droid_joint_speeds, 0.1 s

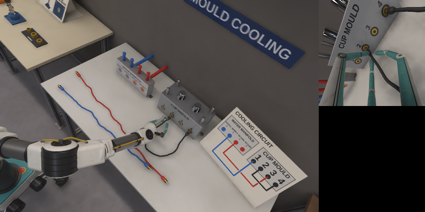R joints -7 117 -21 79 -116 -9 60, 682 -718 45, 87 -20 -44, -43 10 -90, 23, tips 0 -17 200, 16 10 199, -15 8 199. Torso joints 205. Base. Camera 62 -832 1030, 57 16 -81, 49 -85 18

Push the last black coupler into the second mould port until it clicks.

[0.00, 0.00, 0.00, 0.00, 0.00, 0.00, 0.00, 0.91, 0.000, -0.012, 0.001, -0.016, -0.011, 0.000, 0.025, -0.010, 0.000, 0.000, 0.000, 0.000, 0.00]
